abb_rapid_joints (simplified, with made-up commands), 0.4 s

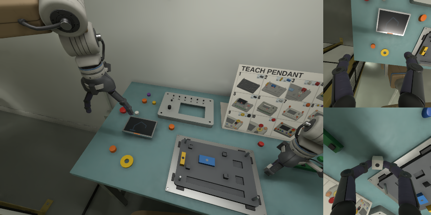R joints 102 60 -123 114 -66 -4 15, 324 -390 36, 1 0 -100, -60 80 0, 21, tips 0 -19 146, 0 19 147. L joints 116 23 -105 93 -84 23 -112, 414 206 210, 0 0 -100, 0 -100 0, 126, tips 0 75 146, 0 -74 147. Torso joints 533. Base. Camera 100 4 564, 69 5 -72, 7 -100 0
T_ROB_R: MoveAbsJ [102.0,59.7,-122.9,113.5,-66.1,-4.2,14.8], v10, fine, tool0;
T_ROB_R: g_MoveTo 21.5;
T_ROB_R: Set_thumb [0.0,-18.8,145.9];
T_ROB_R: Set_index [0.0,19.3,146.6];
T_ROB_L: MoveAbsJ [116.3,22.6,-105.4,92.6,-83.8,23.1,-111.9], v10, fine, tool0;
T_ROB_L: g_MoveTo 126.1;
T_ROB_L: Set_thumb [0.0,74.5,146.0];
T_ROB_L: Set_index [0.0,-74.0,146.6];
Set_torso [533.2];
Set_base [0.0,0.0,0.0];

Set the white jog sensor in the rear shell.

T_ROB_R: MoveAbsJ [103.9,51.3,-119.2,126.5,-69.7,-4.4,11.6], v200, fine, tool0;
T_ROB_R: g_MoveTo 6.8;
T_ROB_R: Set_thumb [0.0,-12.0,144.0];
T_ROB_R: Set_index [0.0,9.3,143.3];
T_ROB_L: MoveAbsJ [116.3,22.6,-105.4,92.5,-83.8,23.1,-112.0], v10, fine, tool0;
Set_base [0.2,0.0,0.0];
